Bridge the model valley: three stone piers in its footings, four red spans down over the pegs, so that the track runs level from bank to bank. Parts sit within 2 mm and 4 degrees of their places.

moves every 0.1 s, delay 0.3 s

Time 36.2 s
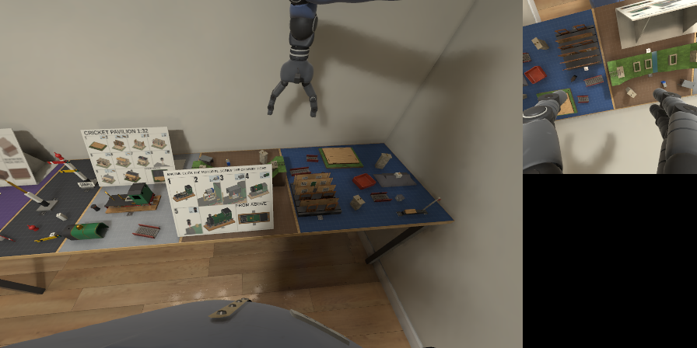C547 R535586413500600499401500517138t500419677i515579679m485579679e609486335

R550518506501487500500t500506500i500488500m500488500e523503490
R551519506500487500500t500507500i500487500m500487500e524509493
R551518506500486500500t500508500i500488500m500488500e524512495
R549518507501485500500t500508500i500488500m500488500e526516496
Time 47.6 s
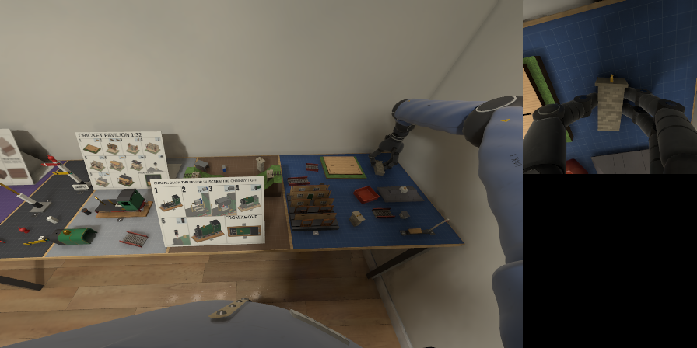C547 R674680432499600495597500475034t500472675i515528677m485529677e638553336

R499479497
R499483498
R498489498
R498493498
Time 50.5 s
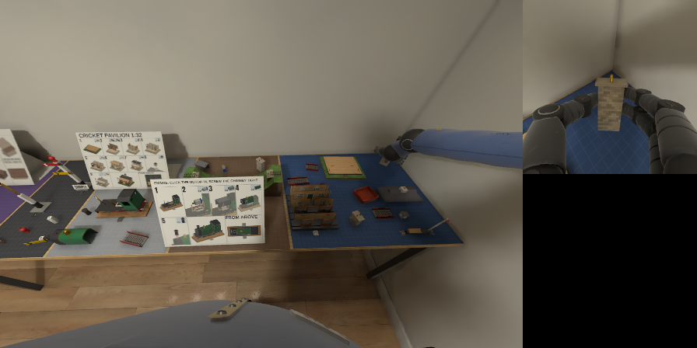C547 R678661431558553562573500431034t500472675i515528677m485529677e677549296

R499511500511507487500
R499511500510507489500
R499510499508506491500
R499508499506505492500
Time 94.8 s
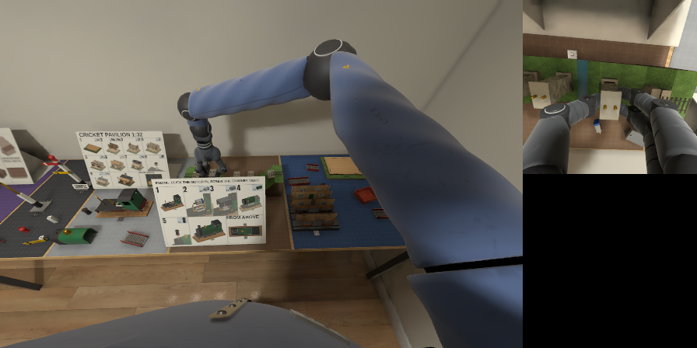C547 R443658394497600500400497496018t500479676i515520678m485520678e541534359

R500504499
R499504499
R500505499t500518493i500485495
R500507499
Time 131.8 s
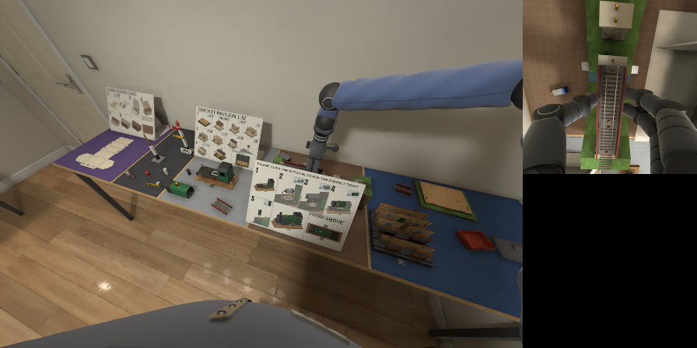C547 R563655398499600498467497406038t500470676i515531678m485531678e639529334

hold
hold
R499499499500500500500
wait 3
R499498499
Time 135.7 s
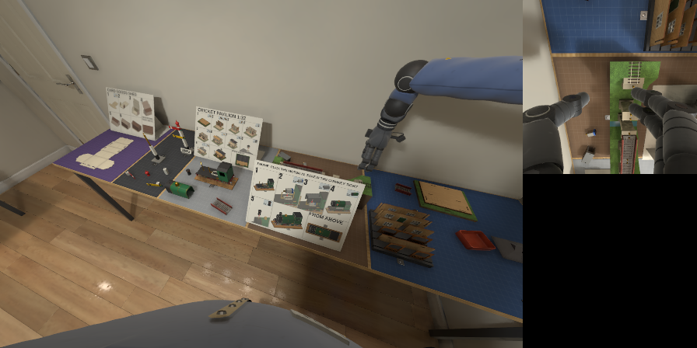C547 R625637394498600498460498409069t500454676i515545678m485545678e670520300

R553502496501502499500
R553505495500503499500
R552509495500503499500
R551513495e507510492
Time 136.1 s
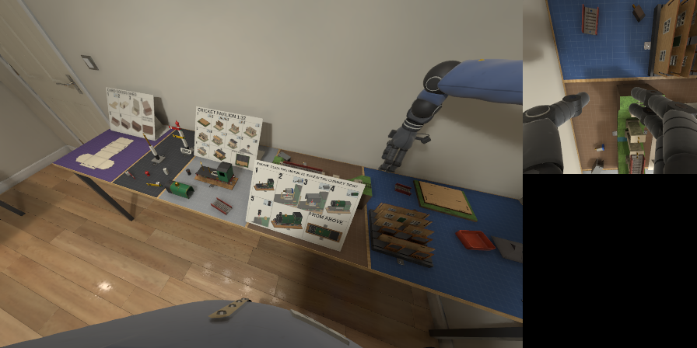C547 R648638392499600499457499410069t500454676i515545678m485545678e676522292

R549517496501502499500e506511494
R547522496e505515497
R542529496501502498500e503518501
R536534497501502498500
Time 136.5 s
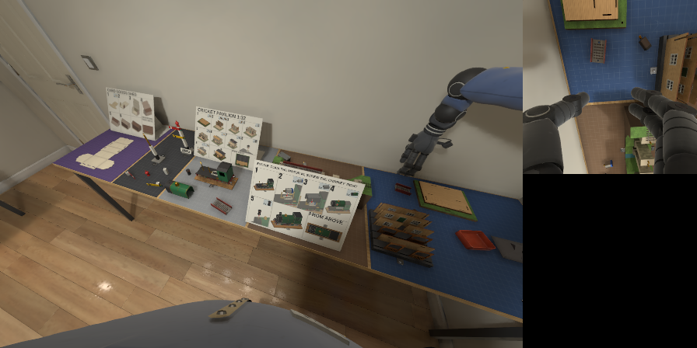C547 R670644391498600499454498411069t500453676i515545678m485545678e679526287

R526535498
R516534498501501499500
R507529498
R503523499501501499500
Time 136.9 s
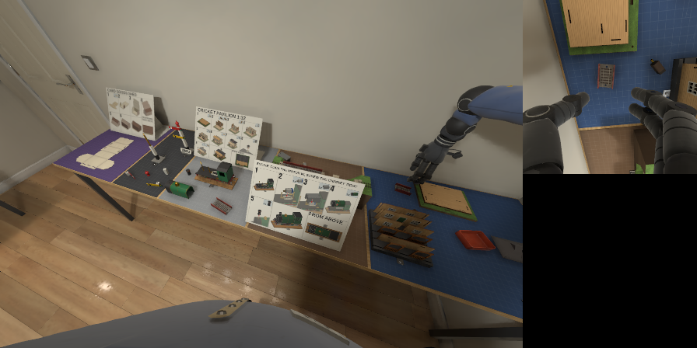C547 R686658390499600499451499413069t500453676i515545678m485545678e680533288

R500515499
R498510499
Re500510502
hold
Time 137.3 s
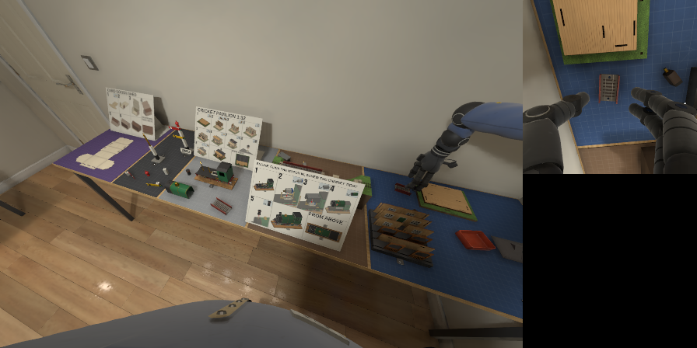C547 R689669389500600499450499413069t500453676i515545678m485545678e680539289

hold
hold
R499502501t500505500i500495500m500495500
R499507502
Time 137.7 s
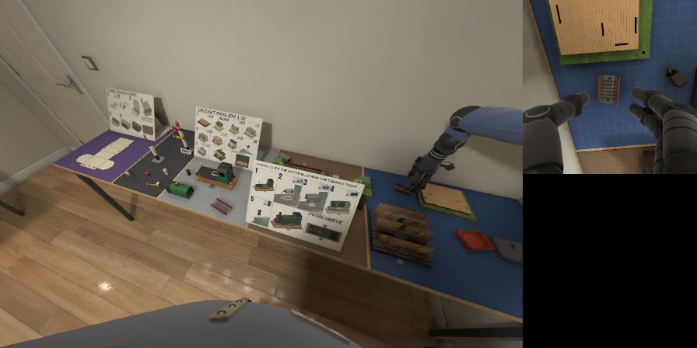C547 R689671389500600500451500413069t500453676i515545678m485545678e680541289

R498513502t500505500i500495500m500495500
R498517500t500506499i500496499m500496499
R498519499t500501500i500499500m500499500
R499516499t500506499i500495499m500495499
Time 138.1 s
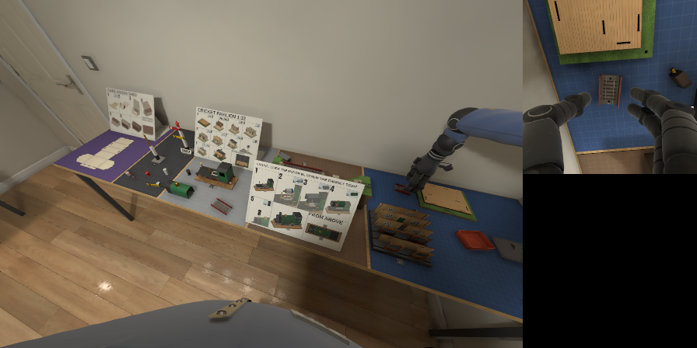C547 R689674390500600500450500413060t500458676i515541678m485541678e680543290

R499511499t500501501i500498501m500497501
R499507499t500506500i500496500m500496500
Rt500513498i500491499m500491499
R499499499t500499500i500499500m500501500
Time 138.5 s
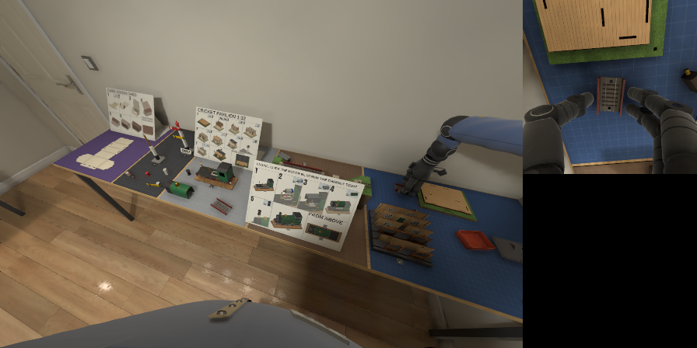C547 R689682390500600500451500413052t500463676i515537677m485537678e679547292

Rt500503501i500496501m500496501
Rt500503500i500498500m500498500
Rt500515496i500490498m500490498
Rt500522492i500483495m500482495
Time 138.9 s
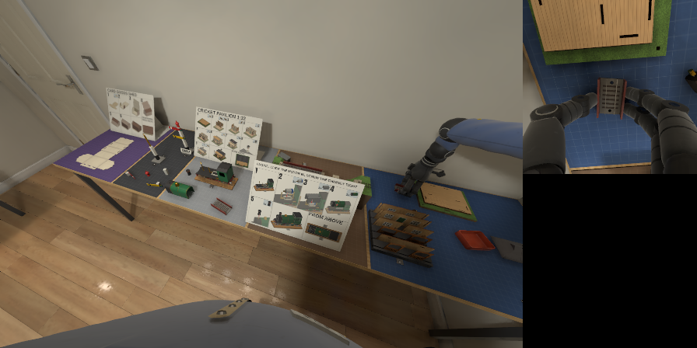C547 R689683390500600500450500413044t500466676i515533678m485533678e679547292

R499496499t500523491i500481494m500480494
R499491499t500523492i500480494m500480494
R499483499i500481495
R499474499
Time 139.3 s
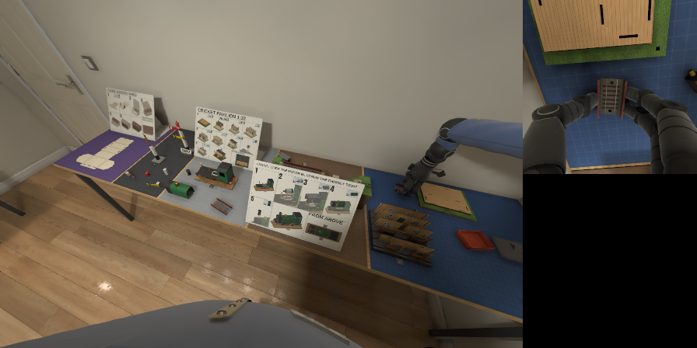C547 R689682390500600500450500413038t500471675i515532677m485532678e679547292

R498473499t500522492
R498480500
R499488500e496495506
hold
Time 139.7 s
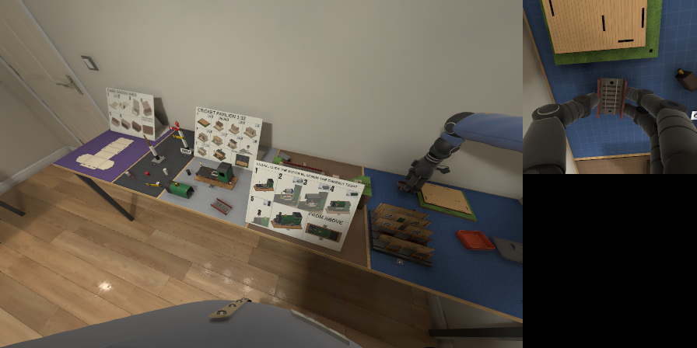C547 R689674390500600500450500413038t500471675i515531677m485531677e680543290

hold
hold
R499492498
R498485498
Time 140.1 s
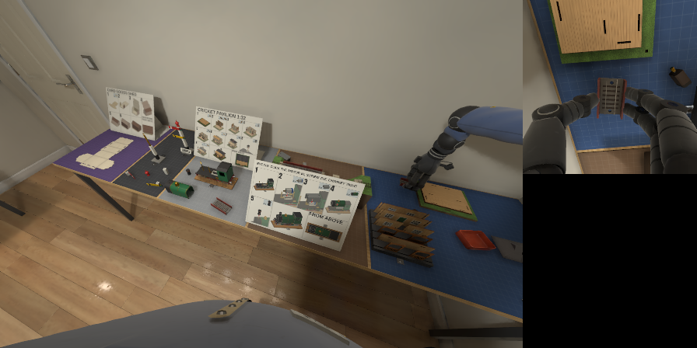C547 R689671390500600500450500413038t500471675i515531677m485531677e680541290

R495475499500499500500
R491467500
R483458500500499500500
R474455500499498500500t500521493i500482495m500481495
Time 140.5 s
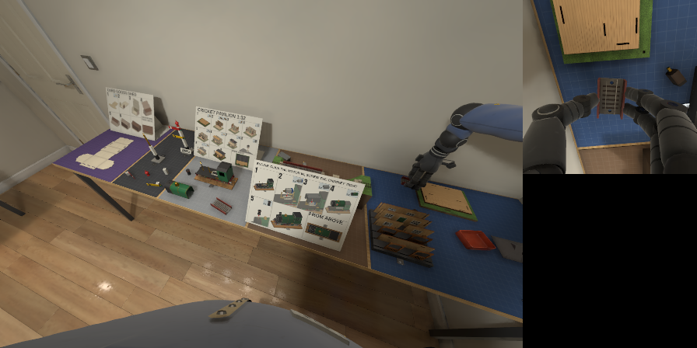C547 R688666390500600500451500413038t500471675i515531677m485531677e680538288

R465456500499498500500
R459461500499498500500e494481505
R453468500499497500500
R449474501
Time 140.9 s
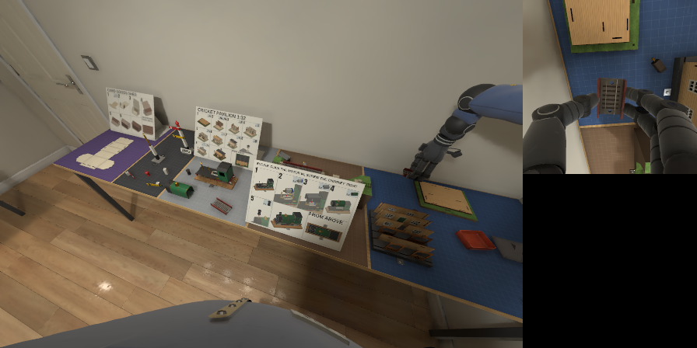C547 R679648391500600500453500412038t500471676i515531677m485531677e680530286

R446483500499498501500
R444490499499497501500t500521493i500483495m500483495e491495514
R443495499499497501500t500520493e491496514
R443498499500497501500e490498516
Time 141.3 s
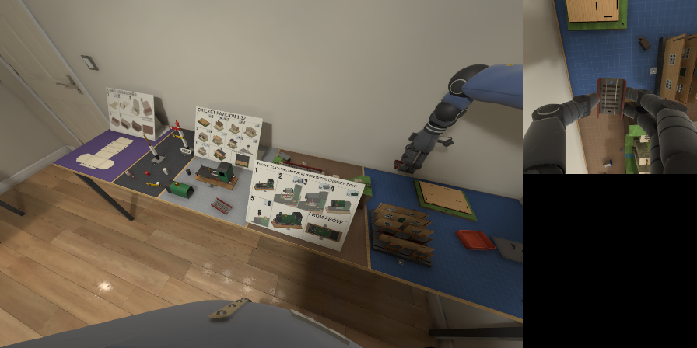C547 R656638391500600500456500410038t500471676i515531677m485531678e679525288

R443501499e488498519
R444502499500498500500e483489522
R444502499499497500500e481488524
R444502499499497501500e482496524
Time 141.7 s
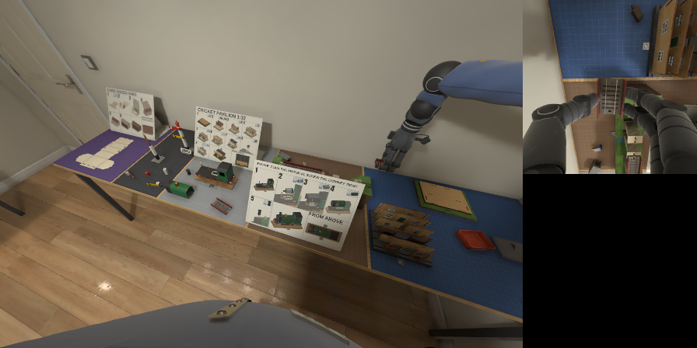C547 R635638391500600500459500409038t500471676i515531677m485531678e674522294

R444503499500498501500e483501523
R444503499500498501500e482502524
R446502499500498501500e480502525
R450503499500498501500
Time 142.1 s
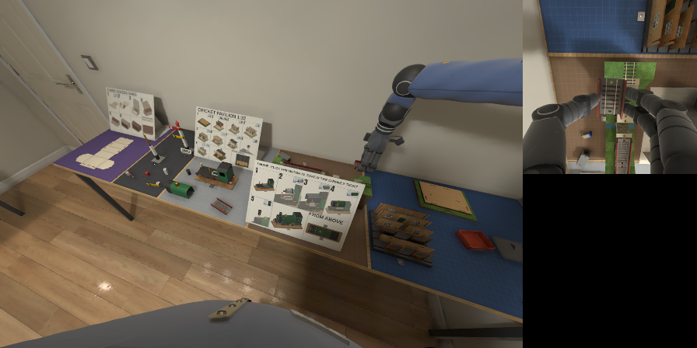C547 R612639391501600499463500407038t500471676i515531677m485531678e666518304

R457505498500498500500
R465506499
R474509499500499501500
R483512499
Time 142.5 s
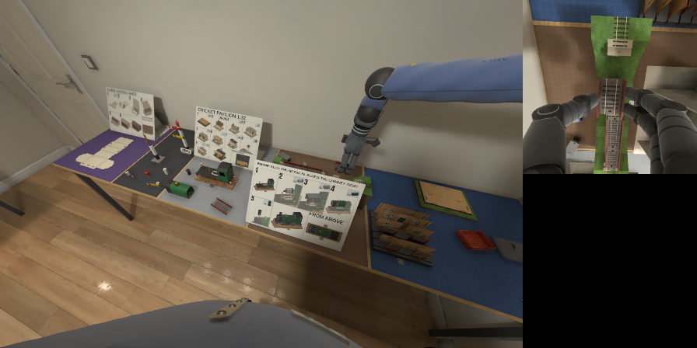C547 R592641391501600500465500406038t500471676i515531677m485531678e658518314

R492511499
R497507499
R498503499
R498501499
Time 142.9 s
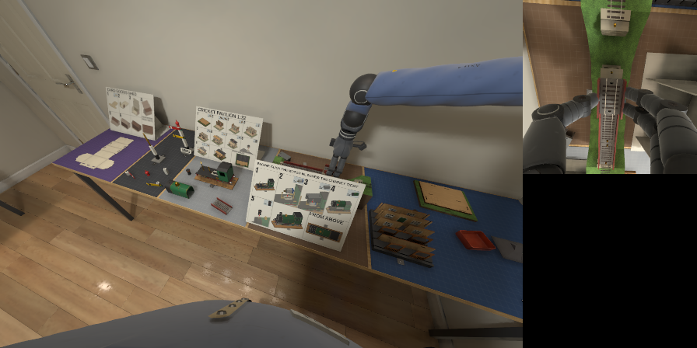C547 R584646391500600499466499406038t500471676i515531677m485531678e655522319

hold
hold
hold
R499500499
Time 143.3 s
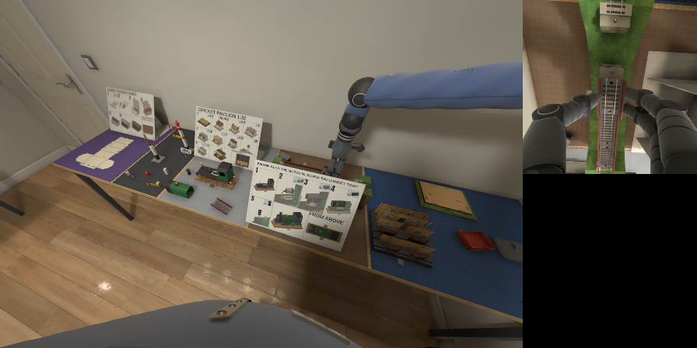C547 R584647391500600499466499406038t500471676i515531677m485531678e655523319

R500501499499500500500
R500502499
R499503499499500500500
R499504499
R499503500
R499503500
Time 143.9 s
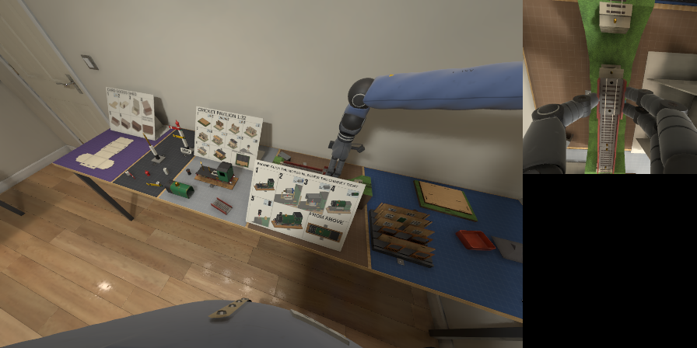C547 R584649391500600498466498406038t500471676i515531677m485531678e654524320

R498503499
R498504499
R498504500
R498504500
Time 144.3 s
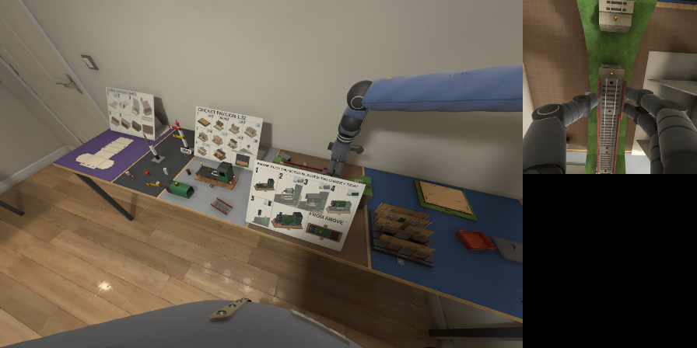C547 R584651391499600498466498406038t500471676i515531677m485531678e654525320

R499504499
R499504498
R499504499
R499503499
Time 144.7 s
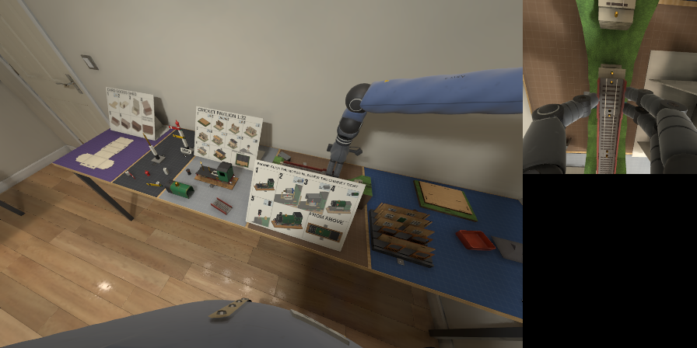C547 R584653391499600498466498406038t500471676i515531677m485531678e654526321

R499502499
hold
Rt500521493
hold
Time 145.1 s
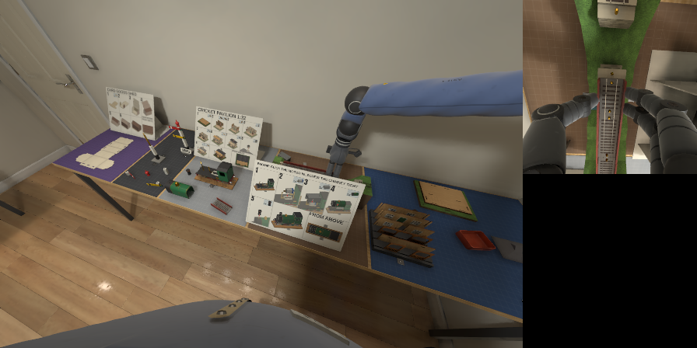C547 R584655391499600498466498406038t500471676i515531677m485531677e654527321

hold
R499499499
hold
hold
hold
R499498499
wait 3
Rt500515495i500488497m500488497
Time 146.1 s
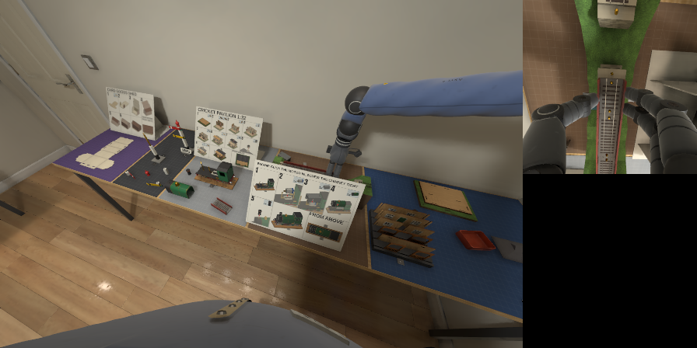C547 R584654391499600498466498406041t500469676i515533677m485533678e654527321

Rt500505499i500497499m500496499
Rt500499500i500501500m500501500
Rt500498500i500502500m500502500
Rt500497500i500503500m500503500
Rt500495500i500504500m500504500
Rt500493500i500505500m500505500
Ri500503500
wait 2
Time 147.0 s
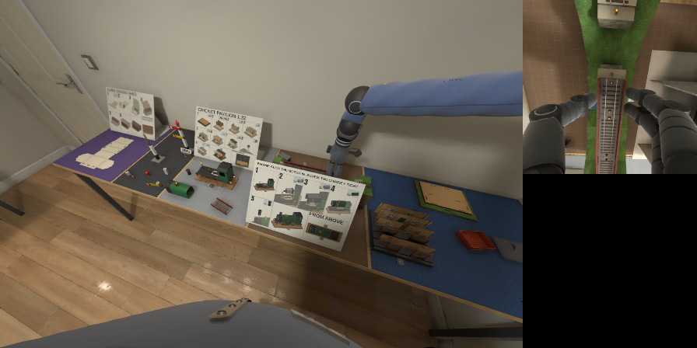C547 R584654391499600498466498406050t500464676i515536678m485536678e654527321

hold
R499495499
R498489499t500499501
R495477499
R489466500500501500500t500494500i500506500m500505500
